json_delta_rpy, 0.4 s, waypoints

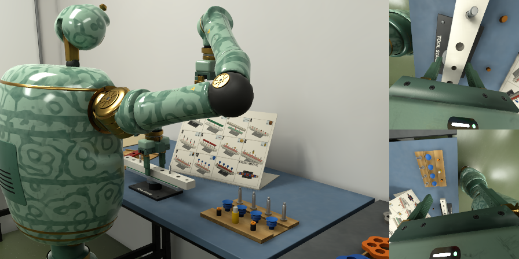R 288 -338 387, 0 0 -100, -99 -17 0, 110. L 395 80 80, 0 0 -100, 100 0 0, 56. Base. Camera -510 -1134 586, 66 72 -23, 74 -67 -1

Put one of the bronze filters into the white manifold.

{"right": {"position": {"x": 0.0, "y": 0.1, "z": 0.1}, "rotation": {"roll": 0.1, "pitch": 0.0, "yaw": -0.1}}, "left": {"position": {"x": 0.8, "y": -0.8, "z": 44.7}}}
